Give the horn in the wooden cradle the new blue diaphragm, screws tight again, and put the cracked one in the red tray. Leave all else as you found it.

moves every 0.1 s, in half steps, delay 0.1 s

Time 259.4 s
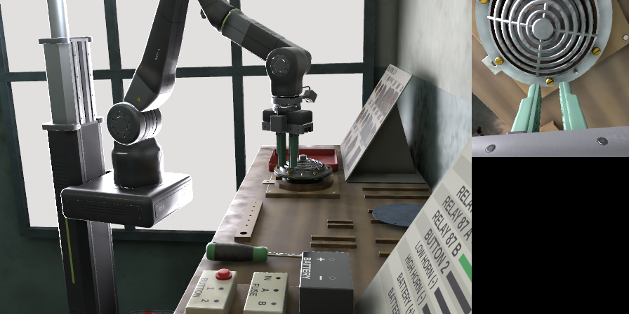C513 R527579547500600500576500436019e471464595

R499518502500498500481
R497510501
hold
hold
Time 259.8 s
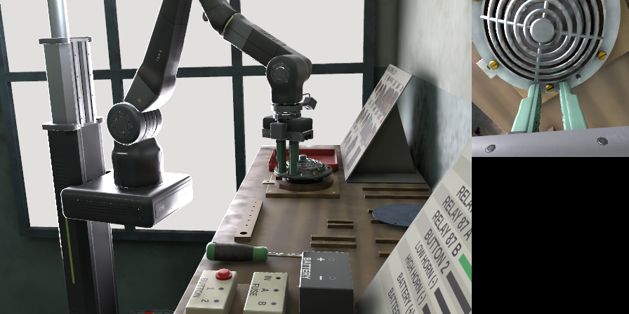C513 R527582547500600500577500436008e472465594

hold
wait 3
R499494502
R499488502
R497484501
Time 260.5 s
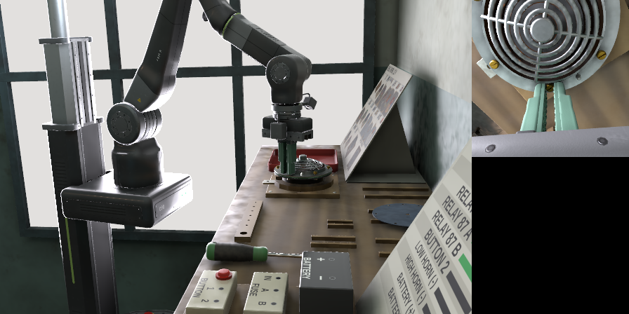C513 R527581547500600500577500436008e472465595

R497484501
hold
R499496502
hold
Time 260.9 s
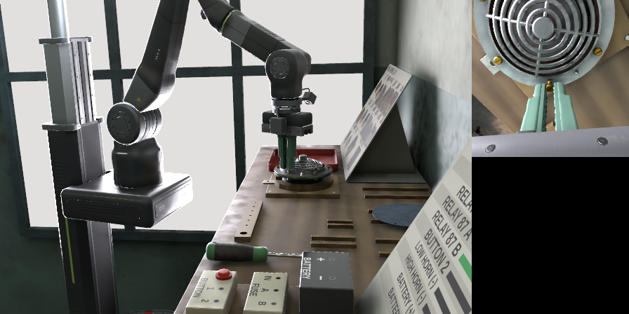C513 R527579547500600500577500436008e471464595

hold
R499484502
R495468494500504500500
R477472460500522500500
R460486421500542500500
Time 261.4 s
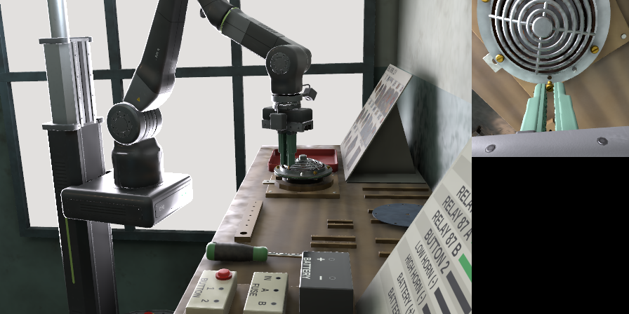C513 R526575545500600500575500434008e468463594

R450500397500554500500
R447506390500560500500
R444514391500560500500
R441522391499558502500
